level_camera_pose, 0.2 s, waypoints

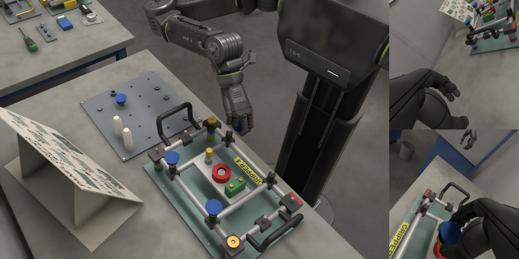R 122 708 626, 0 100 0, 37 0 -93, 28, tips 13 19 104, 20 60 105, 6 59 105, -8 35 51, -18 33 46. L 459 709 185, 0 100 0, 100 0 -9, 32, tips 12 -17 104, 20 -61 106, 5 -62 105, -8 -34 55, -18 -33 50. Base. Camera 943, 1 76 65, 100 -1 0
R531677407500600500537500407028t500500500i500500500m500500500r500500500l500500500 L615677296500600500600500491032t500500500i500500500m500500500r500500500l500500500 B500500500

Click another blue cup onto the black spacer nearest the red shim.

R544681397500600500541500409014t500505500i500498500m499498500
